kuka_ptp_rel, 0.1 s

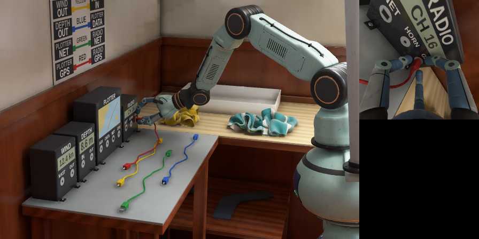R joints 32 55 88 -49 -41 90, 670 -298 883, 89 0 -45, 22 -87 43, 32, tips 0 -25 147, 19 11 145, -22 13 146. Torso joints 280. Base. Camera 15 1644 1487, 24 -93 -29, -97 -26 2

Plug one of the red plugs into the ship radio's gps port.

PTP_REL {A1 0.50, A2 -1.00, A3 0.66, A4 -2.06, A5 -0.49, A6 1.12}
GRIP(35.2)
